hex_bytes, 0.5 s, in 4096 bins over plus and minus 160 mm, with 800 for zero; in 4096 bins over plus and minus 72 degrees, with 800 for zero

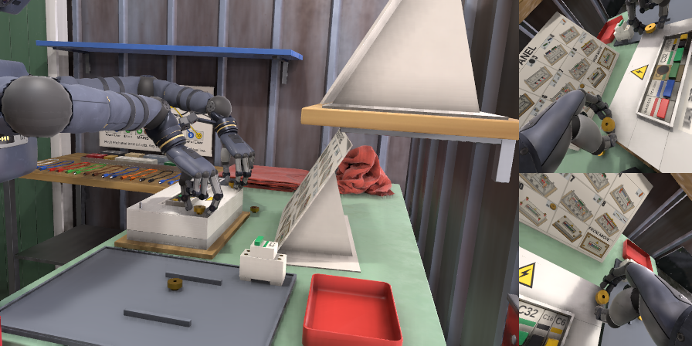R -118 268 949, 1 100 1, 94 0 -34, 34, tips 15 23 124, 24 72 125, 6 71 125, -10 40 66, -21 39 59. L -58 269 1217, -1 100 0, -65 -1 76, 34, tips 15 -22 124, 24 -71 125, 6 -71 125, -10 -40 66, -22 -39 59. Base. Camera 1192, 1 19 98, 100 -5 0

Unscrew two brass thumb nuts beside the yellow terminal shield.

7FE805813804805DD3C4B7FE87580080077F8008007BF8018008008008008008008048077F97FA7F6DD0C1F7FA7887FF80183780280083F800800800800800800800800800800
